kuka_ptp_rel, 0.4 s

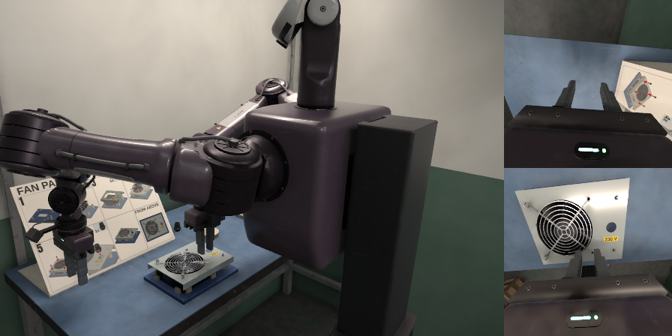R joints 104 15 -115 111 -66 6 5, 381 -20 97, -1 0 -100, -1 -100 0, 22. L joints 103 41 -124 86 -66 11 44, 534 269 81, 0 0 -100, 100 -1 0, 45. Torso joints 733. Base. Camera -313 646 622, 60 -75 -29, -77 -63 3

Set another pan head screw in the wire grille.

R: PTP_REL {A1 2.92, A2 16.23, A3 -6.65, A4 6.05, A5 1.87, A6 -2.33, A7 -11.67}
L: PTP_REL {A1 0.06, A2 0.05, A3 0.01, A4 0.01, A5 -0.04, A6 0.04, A7 -0.04}
